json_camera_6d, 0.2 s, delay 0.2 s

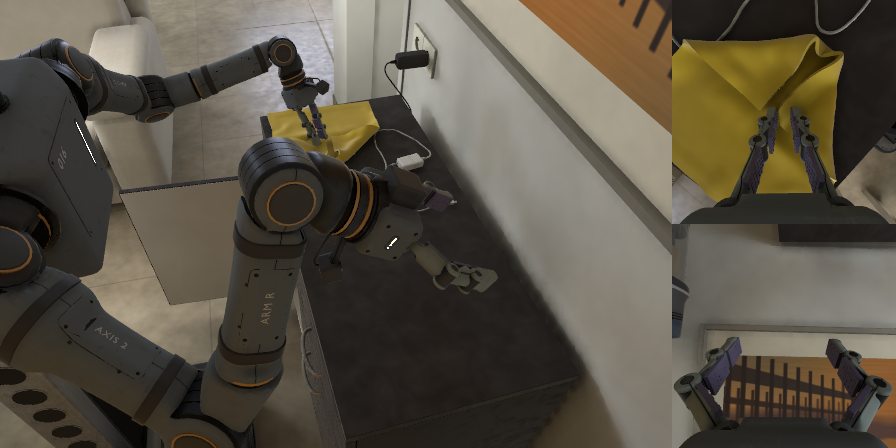R 143 17 539, 84 22 50, -22 -70 68, 106. L -46 -229 1277, 36 79 50, -58 61 -54, 17. Camera 1671, -1 -69 -73
{"right": {"position": [0.143, 0.017, 0.539], "rotation": [-0.504, 0.673, 0.541, -0.216, -0.705, 0.676], "gripper": 0.106}, "left": {"position": [-0.046, -0.229, 1.277], "rotation": [0.729, 0.092, -0.678, -0.579, 0.611, -0.539], "gripper": 0.017}}

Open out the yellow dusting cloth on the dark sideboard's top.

{"right": {"position": [0.144, 0.017, 0.539], "rotation": [-0.504, 0.673, 0.541, -0.216, -0.705, 0.676], "gripper": 0.106}, "left": {"position": [-0.053, -0.222, 1.270], "rotation": [0.729, 0.093, -0.678, -0.580, 0.611, -0.540], "gripper": 0.006}}
